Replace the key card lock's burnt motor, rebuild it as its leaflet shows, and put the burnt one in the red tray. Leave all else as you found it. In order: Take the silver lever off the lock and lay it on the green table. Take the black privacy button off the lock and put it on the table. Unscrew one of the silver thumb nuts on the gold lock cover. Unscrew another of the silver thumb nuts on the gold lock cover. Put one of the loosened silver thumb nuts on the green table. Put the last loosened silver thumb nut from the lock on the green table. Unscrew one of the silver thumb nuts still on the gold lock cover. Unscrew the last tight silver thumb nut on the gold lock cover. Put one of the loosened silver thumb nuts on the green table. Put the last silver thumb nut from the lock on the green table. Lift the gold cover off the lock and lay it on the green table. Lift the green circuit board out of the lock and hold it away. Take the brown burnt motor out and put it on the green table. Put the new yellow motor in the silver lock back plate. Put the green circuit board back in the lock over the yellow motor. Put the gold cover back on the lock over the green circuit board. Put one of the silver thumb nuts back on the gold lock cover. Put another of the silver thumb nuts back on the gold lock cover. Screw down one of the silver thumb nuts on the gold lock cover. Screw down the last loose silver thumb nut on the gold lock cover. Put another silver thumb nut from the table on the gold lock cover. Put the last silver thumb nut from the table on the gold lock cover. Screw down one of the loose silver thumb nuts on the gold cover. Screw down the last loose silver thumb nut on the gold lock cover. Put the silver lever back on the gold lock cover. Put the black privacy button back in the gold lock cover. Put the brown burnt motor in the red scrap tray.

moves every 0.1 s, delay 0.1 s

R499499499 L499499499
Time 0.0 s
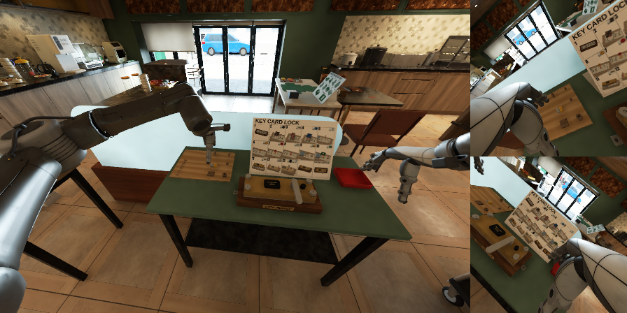C538 R606582330500600499495501600104t509490633i525612635m507613635r489613631e615477236 L474594384500600500505500400104t509510633i525388635m506387635r489387631e395546322

hold
R496498500501499500500
R493496502503496501500
R488495505505494503500
R484494508506492504500
R479492511508489504500
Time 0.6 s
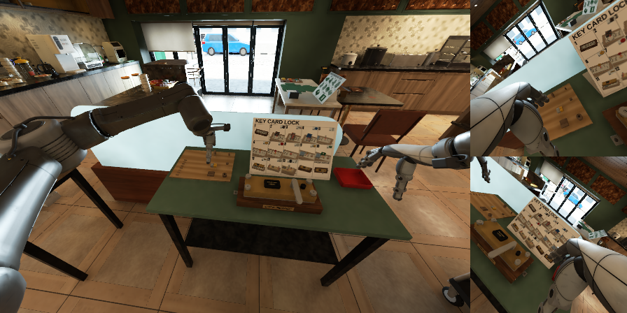C538 R602581333497600504488495599104t509490633i525612635m507613635r489613631e618479235 L474594384500600500505500400104t509510633i525388635m506387635r489387631e395546322

R474489513510486504500
R468486514512484505500
R462483515514482506500
R456480516516480506500
R451476516518478505500
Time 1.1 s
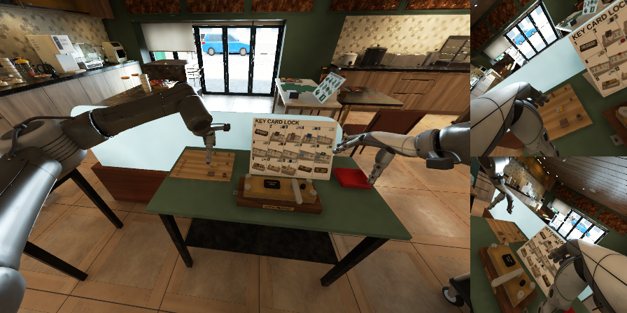C538 R585574342485596522462473589104t509490633i525612635m507613635r489613631e633495234 L474594384500600500505500400104t509510633i525388635m506387635r489387631e395546322

R445471514520477504500
R440466513522477504500
R437459514523478505500
R439449518524483508500
R447438527521493512500e503542561
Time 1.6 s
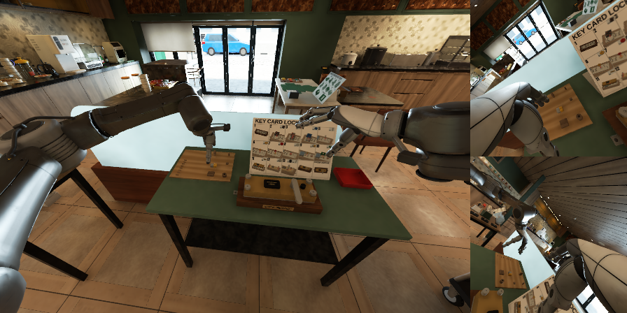C538 R554555351464581547436442550104t509490633i525612635m507613635r489613631e647520248 L474594384500600500505500400104t509510633i525388635m506387635r489387631e395546322

R463433539514505515500e494528561
R480442545504514515500e488516555
R494462543494518512500e487509545
R501482536487518507500e486503538
R502498526483517502500e485498533
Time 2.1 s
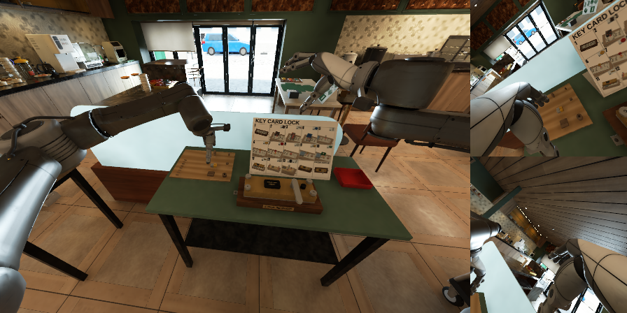C538 R542528373457567560458426553104t509490633i525612635m506613635r489613631e644531275 L474594383500600500505500400104t509510633i525388635m506387635r489387631e395546322

R500509516481514498500e485496529
R496516506479510494500e484495528
R492519497478507491500e483490526
R490520488479504488500e484489523
R490519481480501487500e484488520
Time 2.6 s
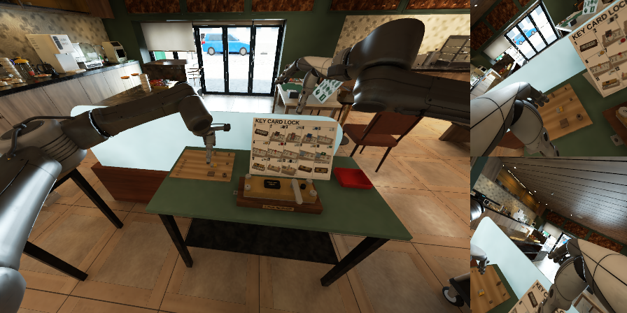C538 R540536377474589537466455583104t509490633i525612635m506613635r489613631e636527290 L474594383500600500505500400104t509510633i525388635m506387635r489387631e395546322

R491518477482498487500e484489518
R492514476484497488500
R493511477486497489500
R495508479488496490500
R496505483490496492500
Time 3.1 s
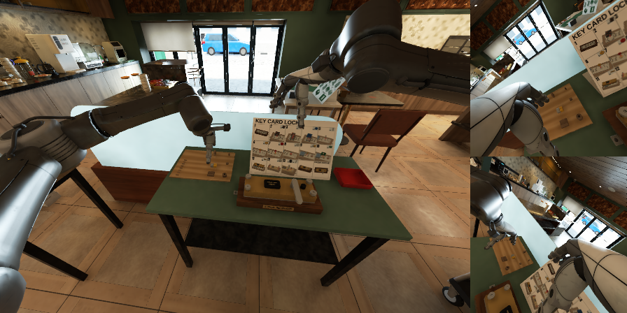C538 R537545365493599508457490590104t509490633i525612635m506613635r489613631e629521297 L474594383500600500505500400104t509510633i525388635m506387635r489387631e395546322

R498502488494498495500
R498501492497499497500
R499500496
hold
hold
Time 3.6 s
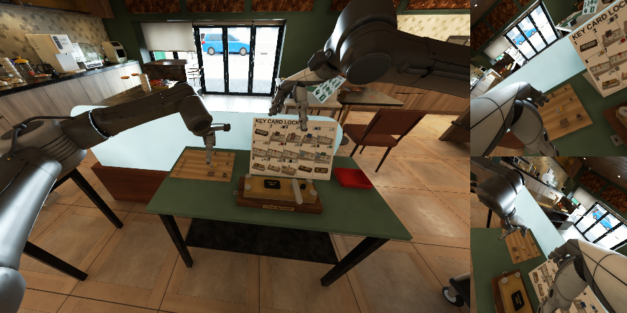C538 R537547360500600500453500588104t509490633i525612635m506613635r489613631e627519300 L474594383500600500505500400104t509510633i525388635m506387635r489387631e395546322

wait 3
R499498497
hold
hold
R499499499
hold
hold
L501499497500500499500
